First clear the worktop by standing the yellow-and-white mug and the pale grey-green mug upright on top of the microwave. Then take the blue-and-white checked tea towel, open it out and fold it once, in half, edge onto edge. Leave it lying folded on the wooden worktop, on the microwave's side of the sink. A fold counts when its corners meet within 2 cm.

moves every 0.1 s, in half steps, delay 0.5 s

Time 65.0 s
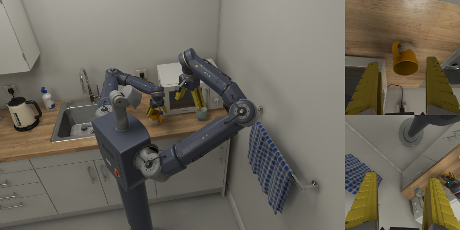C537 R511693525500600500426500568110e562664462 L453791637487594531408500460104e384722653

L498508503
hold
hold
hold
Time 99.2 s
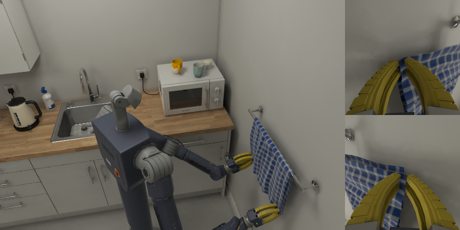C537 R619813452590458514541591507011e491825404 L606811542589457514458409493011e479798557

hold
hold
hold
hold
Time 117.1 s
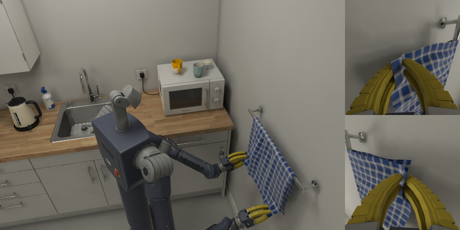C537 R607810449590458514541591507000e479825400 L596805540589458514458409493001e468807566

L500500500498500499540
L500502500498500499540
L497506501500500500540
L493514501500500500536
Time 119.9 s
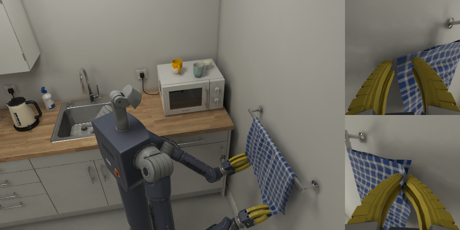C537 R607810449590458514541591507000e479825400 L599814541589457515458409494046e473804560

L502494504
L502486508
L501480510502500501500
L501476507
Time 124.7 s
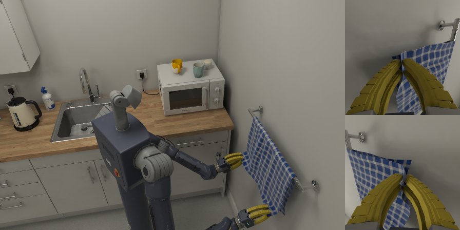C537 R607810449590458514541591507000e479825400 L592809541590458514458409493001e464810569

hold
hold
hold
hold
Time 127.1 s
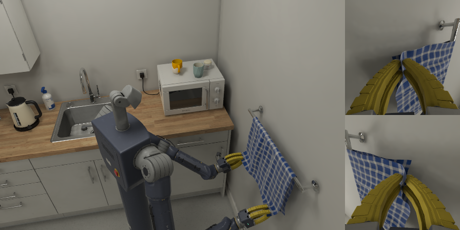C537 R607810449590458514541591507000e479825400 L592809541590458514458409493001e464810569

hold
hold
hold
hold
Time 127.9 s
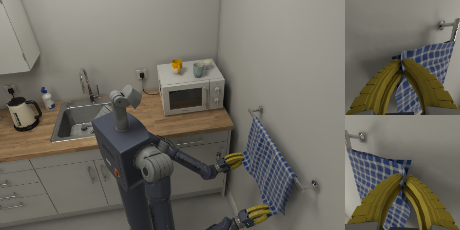C537 R607810449590458514541591507000e479825400 L592809541590458514458409493001e464810569

hold
hold
hold
hold
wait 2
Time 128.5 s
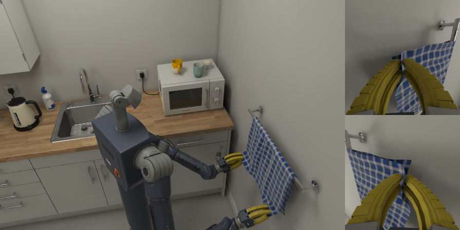C537 R607810449590458514541591507000e479825400 L592809541590458514458409493001e464810569

hold
hold
hold
R497492501499500497500 L498488499499504497500
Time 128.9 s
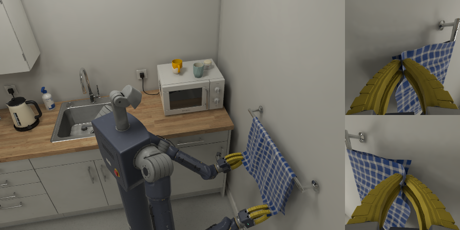C537 R607810449590458514541591507000e479825400 L592809541590458514458409493001e464810569

R493480501500498496500 L497472498499506493500
R487462499501496494500e500490479 L492448498498510487500
R481448496503494490500 L489426496497514480500
R474432497503492486500 L486406497498518476500e513470546
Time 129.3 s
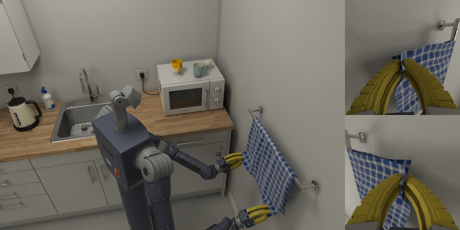C537 R607810449590458514541591507000e479825400 L592809541590458514458409493001e464810569

R470426497504492484500 L482394495500522472500e519462552
R468424500503492483500 L477392496501524473500e515458559
R463430504503490483500 L470400499504526477500e508456567
R450446511504488484500 L455418507511532488500e489450597
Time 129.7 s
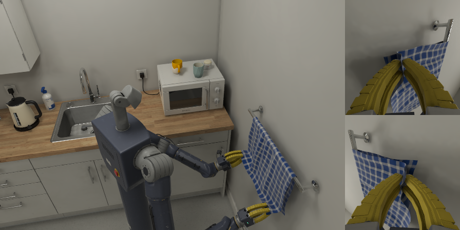C537 R605805449588455516545589508000e479824399 L590801541587452510452412496001e464809572

R437464522504486484500 L437436515522536498500e468436629
R423482534504486484500 L416456526532540509500e448410659
R415498544504484484500 L404472531538544517500
R410506550504482484500 L398486538539540520500
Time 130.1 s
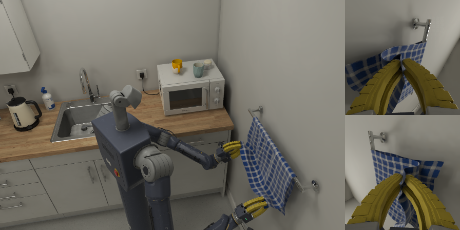C537 R600792449582446519552584513000e478820392 L587782540579439499439421504001e467802582

R409512552503482486500e476496493 L396492542535532520500e425376628
R412518558503482486500e482498499 L399500544525518517500e418412596
R413526563502480488500e485504505 L402504548515502511500e403458569
R418532568501480489500e488510514 L401512552504490505500e391504546
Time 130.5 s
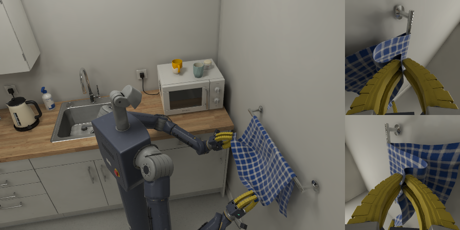C537 R585783454573437525560577521000e475817387 L572767543574442467441420508001e461789607

R418534571501480489500e489512519 L402516555497482501500e382528529
R419532574503480490500e493516524 L405514558496478500500e380532521
R420526576502480492500e494516527 L407510562495478497500e382524518
R422520580501480494500e496516528 L410502566495478497500e385510515
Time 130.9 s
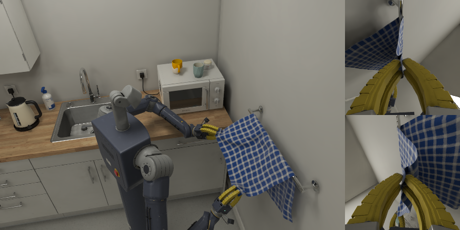C537 R566786465563430532563571531000e469816386 L551766552573461444453412500001e444767634

R425514584499480495500e497518530 L412498570495480497500e386496514
R425508586499482495500e498518531 L415492573496482495500e390484511
R424504588498482496500e499518534 L416490574496484495500e392476508
R426500589497480498500e499518534 L418490575498484496500e396468505
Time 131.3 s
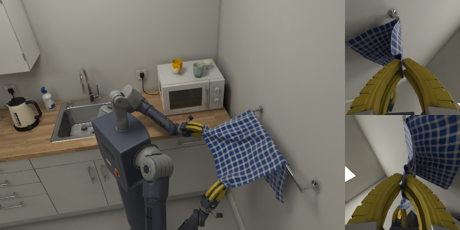C537 R551792478555426538563567540000e465819389 L532768562580462453455411495001e420770642

R428498590494480499500e499518534 L419492578498486496500e400462503
R430496591493482501500e499516534 L423492583499488495500e406458499
R431494589492482502500 L426494582499488493500e412456496
R440494581492482502500 L434494575499490495500
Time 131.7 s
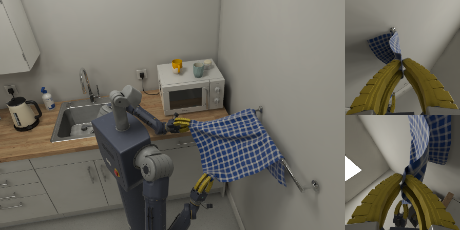C537 R533795497546424545559565549000e464822396 L511767578586459468454411491001e396770645

R449494570490484501500 L445494565499492495500
R464496551492490502500 L462496547
R477498533495494501500 L476498530499498497500
R488500516 L489498515499498497500
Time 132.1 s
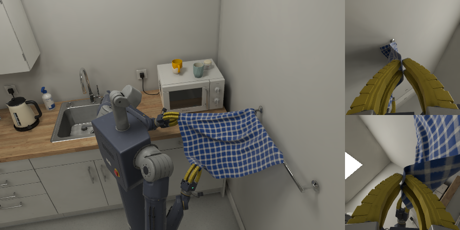C537 R518794515540425553552566554000e462826403 L494766595587457477453412487001e374761645

hold
L500500500
hold
hold
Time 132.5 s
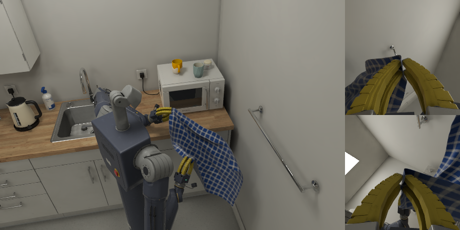C537 R508793528537429560546570555000e461829410 L484765606587454481452414485001e360754644

hold
L500500500
hold
hold
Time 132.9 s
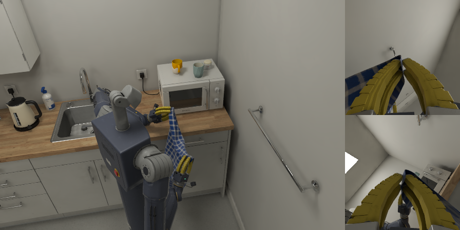C537 R507793529536429561545570555000e460829411 L483765608587454482451414485001e359753643

hold
hold
hold
hold
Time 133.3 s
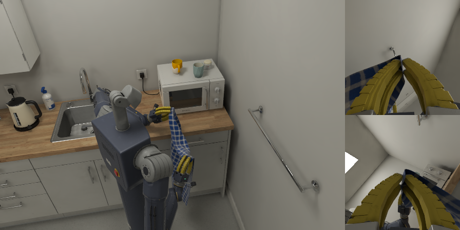C537 R507793529536429561545570555000e461829411 L483765608587453482451414485001e359753643

hold
hold
hold
hold
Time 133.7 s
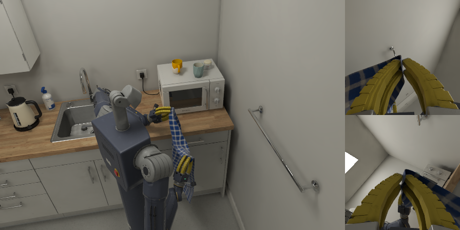C537 R507793529536429561545570555000e461829411 L483765608587454482451414485001e359753643

hold
hold
E506499
E527496
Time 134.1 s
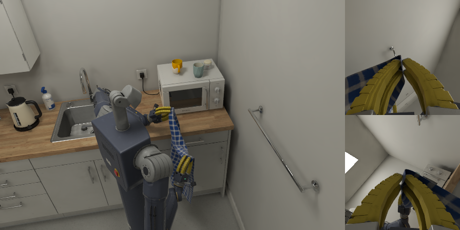C537 R507793529536429561545570555000e461829411 L483765608587454482451414485001e359753643

E559492
E594487
E622484
E637481
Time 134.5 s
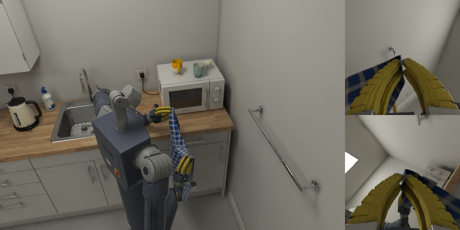C537 R507793529536429561545570555000e461829411 L483765608587454482451414485001e359753643

E638481
E622483
E593488
E556493
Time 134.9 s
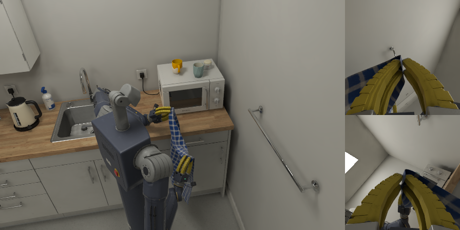C537 R507793529536429561545570555000e461829411 L483765608587454482451414485001e359753643

hold
hold
hold
hold
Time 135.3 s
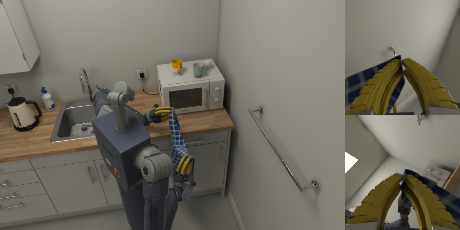C537 R507793529536429561545570555000e461829411 L483765608587454482451414485001e359753643

hold
hold
hold
hold
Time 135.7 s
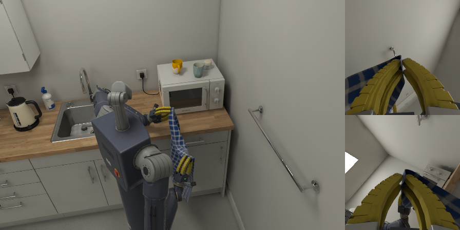C537 R507793529536429561545570555000e461829411 L483765608587454482451414485001e359753643

R500496502500492504500 L500496502502502500500
R500490504503484510500 L500490502502504500500
R501482506504472520500 L500480504506506499500
R501474508505460528500e562492476 L499472506508510497500
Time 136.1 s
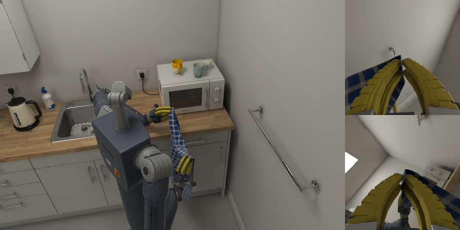C537 R507793529536429561545570555000e461829411 L483765608587454482451414485001e359753643

R503464508507450533500e588488471 L501464506512512497500
R507458505510444537500 L504460502514514499500
R512452501512440539500 L508454497516514500500
R516448496512438539500 L512450495516514502500
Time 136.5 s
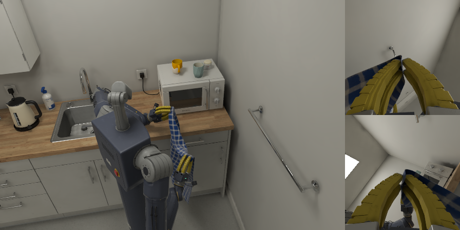C537 R508791530535430563537572559000e463829410 L483763608586454480451414485001e359753643

R520444496510438537500 L514450495516514502500
R520444498506438536500 L514450495514512503500
R522444502501436532500e657430486 L514450499512510503500
R521444504497434528500 L514452503512508503500
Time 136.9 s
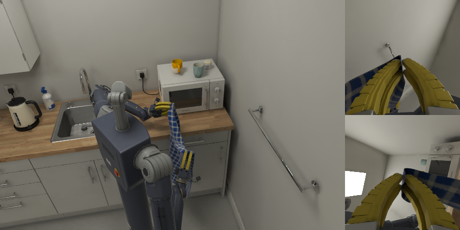C537 R508784531527434570495572569000e479827405 L483756609583455468448417482001e357748644

R519442506492434525500 L511454509510508503500e505470506
R515442511490434523500 L509452511508506501500e505470506
R509442513488438521500e624398518 L508452515506506501500
R503442514488442519500 L504454518
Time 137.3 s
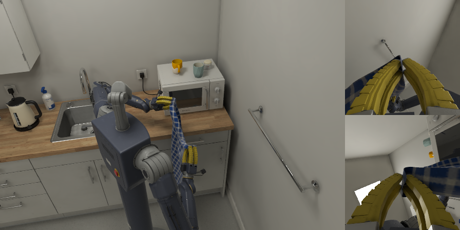C537 R512772531512436576446560559000e505819400 L486745607581460456448418478001e358742645

R497440514485444516500 L500454520502504502500
R498436516483444514500e584408534 L500450522500504502500
R494434517481446514500e568420537 L500448524
R490426517477446512500e562418540 L498442524500502500500
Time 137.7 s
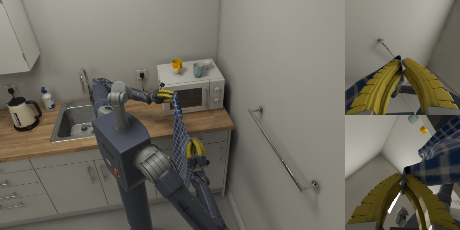C537 R516760532486440579416549523000e538799401 L489735609579465449448419475001e358736646

R490418519471444511500e563408544 L497436528500502502500
R492414519467448507500e559396542 L497432526498502502500
R492414517462454504500e552390539 L494432525498502502500
R492414517460460502500e544386536 L496432524500500502500
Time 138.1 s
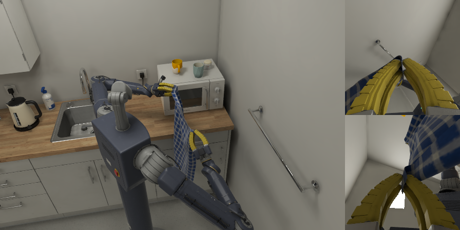C537 R516747536462446575409538482001e558780407 L489725614578467447448418476001e358732647

R492412517456466502500e536384535 L496430524500498502500
R492410517452472503500e527382531 L496430522498498502500
R494412517452478503500e519386528 L496432521498498502500
R494418517454484503500e511392527 L496436521
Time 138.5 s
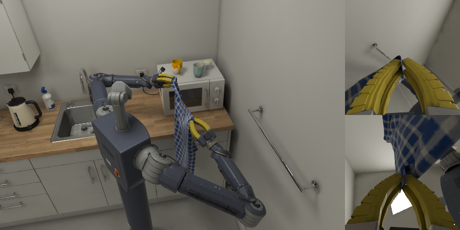C537 R514730540439457567421524443001e570761416 L488712619577467445449417477001e357727646

R494420517454486503500e505386526 L496436521498496500500
R492414519454488503500 L496432522
R490408521452492505500 L494428525496496498500
R485406526452492505500 L487426529496494498500
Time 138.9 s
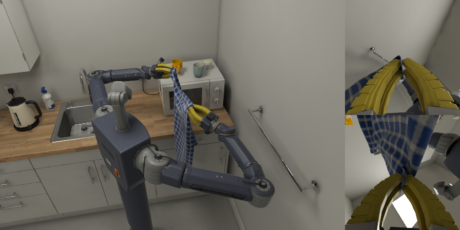C537 R512714543426474562435504424001e578737423 L488699623578469446450416477001e356722646

R475404531452490505500 L477426534496492498500
R462408538454488503500 L466428546496490496500
R452414543454486503500 L459436552494488497500
R442424546456484500500 L451442555494488499500
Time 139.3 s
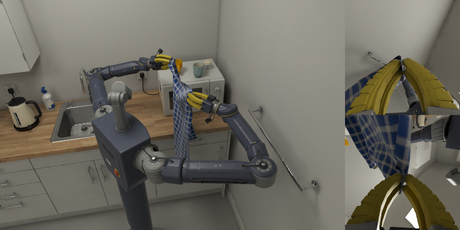C537 R511694547419495558445474421001e579713429 L487683628579469447451416477001e356718646

R435430551458482500500 L446446558492486503500
R429438555460480498500 L440452564490486505500
R425444558462476498500 L437458569491484507500
R422454562462476498500 L435468573489484511500
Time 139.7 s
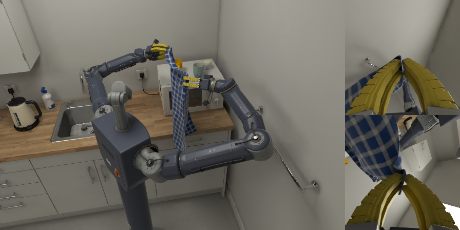C537 R505675554414512550452446431000e573685439 L481668636581466453451416477001e354715645

R418464565463476496500 L433472575487482515500
R419474569464478498500 L436480583486478522500
R421484574464480502500 L440486586485476526500
R428492580465484508500 L449492594483474530500e491480493
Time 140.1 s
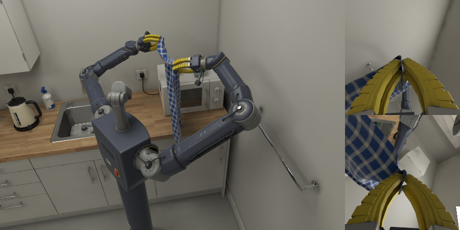C537 R491660564409526532460427444000e562664459 L470657649586466463456413478001e348715642

R434496585465486514500 L458498601481472532500
R451502587468492519500 L469502606481470534500
R467508592471498527500 L483510608481470534500
R495516591473504533500 L502518598485474532500
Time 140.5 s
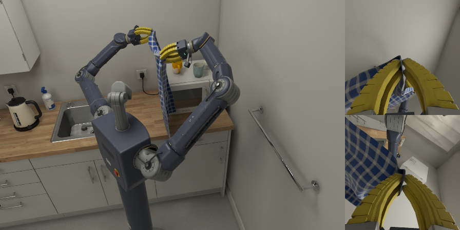C537 R474653578406534507466415460000e546653488 L456652666594475479470406481001e341715638

R521526586478506538500 L515526589487476527500
R540532574484508538500 L522532574488482523500
R546534560488508535500 L524532558492488521500
R540526542491508527500 L520526538495492515500
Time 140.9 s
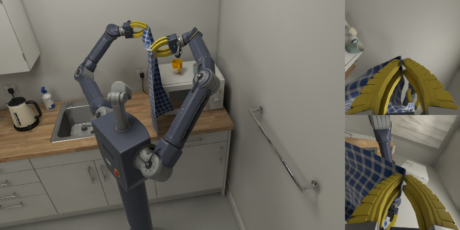C537 R462653596403525492477405480000e529658515 L447652687600495499495401490001e342710638

R529518529494506517500 L514518523497494510500
R514508515499502508500 L505510512
R504504504 L502502504
R502502500500500502500
